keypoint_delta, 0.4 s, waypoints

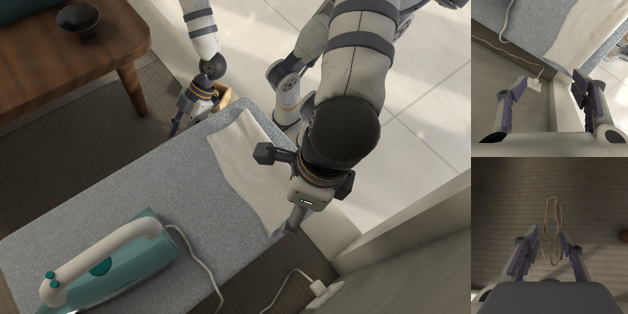R -133 804 463, -43 79 -44, -63 9 77, 42. L 120 511 174, 0 100 0, 36 0 93, 80. Camera 879, 3 89 45, 100 -4 0

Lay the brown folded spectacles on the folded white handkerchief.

R537355542495501507506500494 L500500500
